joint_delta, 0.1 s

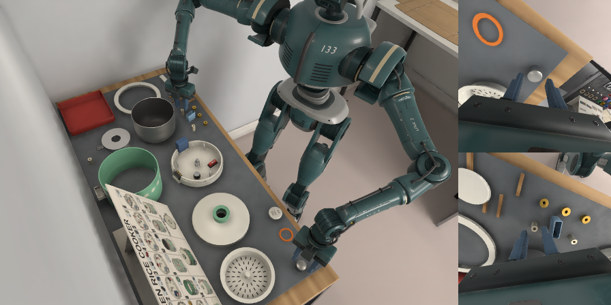R joints 77 85 -104 118 75 -67 21, 325 -389 58, 0 0 -100, -26 96 0, 28. L joints 69 54 -87 83 73 -65 32, 538 346 49, 21 1 -98, 0 100 1, 45. Torso joints 448. Base. Camera 982 366 1046, -49 -36 -79, -65 76 5

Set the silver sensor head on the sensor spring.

L486494499490495516500501
